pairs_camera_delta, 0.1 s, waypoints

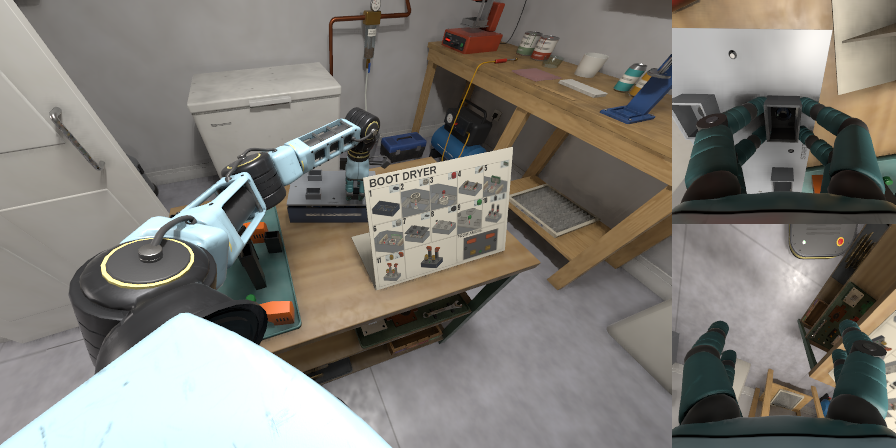R 414 202 210, 0 67 75, -74 -50 45, 112, tips 19 -66 131, 19 66 131, -19 66 131, -19 -66 131. L 57 -98 764, -3 65 76, 0 76 -65, 28, tips 19 21 129, 19 -23 130, -19 -23 130, -19 21 130. Base. Head 42 48. Camera 605, 0 -67 -75

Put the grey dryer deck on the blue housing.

R: position x=+0 y=+0 z=-1 rotation rx=+0.1 ry=+0.0 rz=+0.0 | L: position x=+0 y=+0 z=+1 rotation rx=+0.1 ry=+0.0 rz=+0.0 grip=-15 thumb thumb_x=+0 thumb_y=-24 thumb_z=-10 index index_x=+0 index_y=+42 index_z=-24 middle middle_x=+0 middle_y=+40 middle_z=-24 ring ring_x=+0 ring_y=-39 ring_z=-24 | base forward=+0 left=+0 turn_left=+0.0 | head pan=-0.5 tilt=+0.0
